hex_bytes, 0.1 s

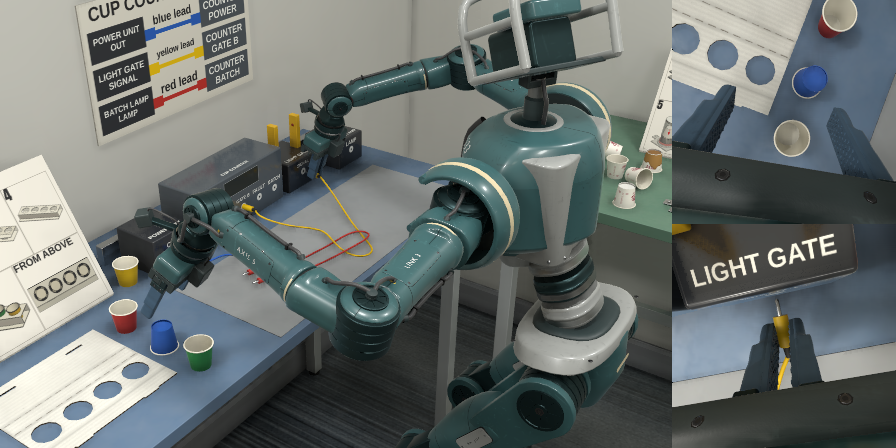R -65 893 1852, -26 94 20, 59 0 81, 11. L -293 787 1175, -45 87 22, 44 0 90, 80. Base. Camera 940, -1 49 87, 100 2 0

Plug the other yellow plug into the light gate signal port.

8087FF803800800800FFF800800800800800800454800800800
